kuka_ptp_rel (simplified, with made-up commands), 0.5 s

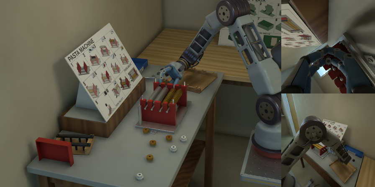R joints 36 34 109 69 87 67, 834 -79 78, 34 90 -26, -57 -2 -82, 0, tips 18 -5 145, 18 4 146, -18 16 146, -18 -14 146. Torso joints 209. Base. Camera 256 1614 976, 33 -82 -46, -94 -35 -5

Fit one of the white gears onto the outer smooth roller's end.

PTP_REL {A1 -0.58, A2 -0.34, A3 0.66, A4 0.48, A5 -0.44, A6 -0.18}
SET_thumb({thumb_x 0.0, thumb_y -6.9, thumb_z 3.9})
SET_index({index_x 0.0, index_y 9.0, index_z 7.0})
SET_middle({middle_x 0.0, middle_y 7.0, middle_z 5.0})
SET_ring({ring_x 0.0, ring_y -6.0, ring_z 5.0})
